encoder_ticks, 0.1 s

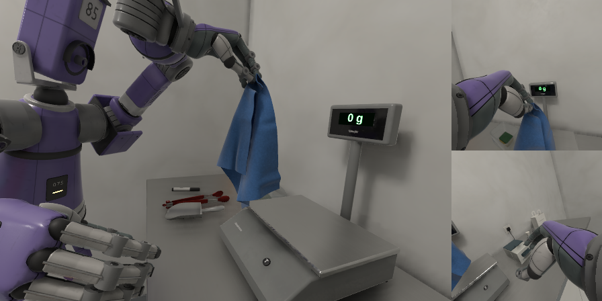R joints 98 76 -85 125 -162 29 -50, 539 -173 1141, 44 75 -50, 90 -38 22, 55, tips 15 12 124, 21 82 125, 4 82 125, -12 82 122. L joints 151 9 -107 82 60 -115 129, 580 96 1366, 62 30 -73, -19 -84 -51, 0, tips 16 -42 123, 22 -54 126, 4 -51 124, -13 -48 122. Torso joints 476. Camera 713 -319 1290, -40 90 -17, 91 41 4
3157,2909,1086,3474,209,2377,1480,55,15,12,124,21,82,125,4,82,125,-12,82,122,3763,2146,827,2984,2726,738,3517,0,16,-42,123,22,-54,126,4,-51,124,-13,-48,122,476

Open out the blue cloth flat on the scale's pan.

3162,2910,1086,3475,214,2377,1476,56,15,11,124,21,82,125,4,81,125,-12,82,122,3763,2071,761,2836,2757,737,3505,0,17,-59,116,20,-41,120,5,-47,122,-13,-48,122,475
